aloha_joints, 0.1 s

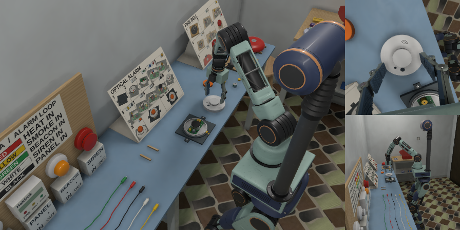R joints 13 46 -27 99 29 42 38, 456 -281 865, 0 0 -100, -100 7 0, 86. Torso joints 379. Base. Camera -182 864 2046, 44 -54 -71, -78 -62 -1
[0.229, 0.795, -0.479, 1.736, 0.514, 0.740, 0.671, 0.62, 0.379, 0.000, 0.000, 0.000]

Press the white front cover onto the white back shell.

[0.249, 0.813, -0.456, 1.733, 0.511, 0.718, 0.619, 0.51, 0.379, 0.000, 0.000, 0.000]
